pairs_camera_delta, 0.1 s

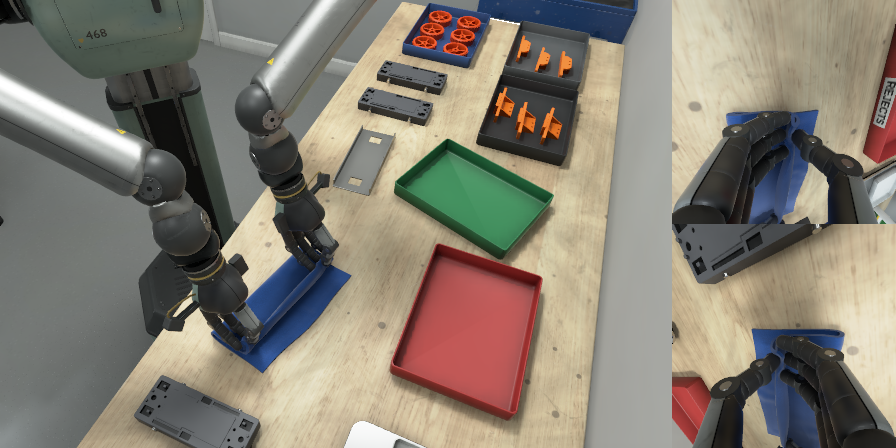R -150 181 814, 27 75 60, -76 -21 61, 2, tips 0 -13 145, 23 1 146, 0 7 148, -23 1 146. L -34 60 915, 28 76 58, 76 19 -62, 5, tips 0 18 145, 23 -2 146, 0 -5 148, -23 0 146. Camera 775, 0 -64 -77

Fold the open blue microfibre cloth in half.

R: position x=+0 y=+0 z=+0 grip=-2 thumb thumb_x=+0 thumb_y=+4 thumb_z=-2 index index_x=+0 index_y=+4 index_z=+0 middle middle_x=+0 middle_y=-3 middle_z=-2 ring ring_x=+0 ring_y=+3 ring_z=+0 | L: position x=+0 y=+0 z=+0 grip=-5 thumb thumb_x=+0 thumb_y=-4 thumb_z=-1 index index_x=+0 index_y=-3 index_z=+0 middle middle_x=+0 middle_y=+2 middle_z=-2 ring ring_x=+0 ring_y=-3 ring_z=+0
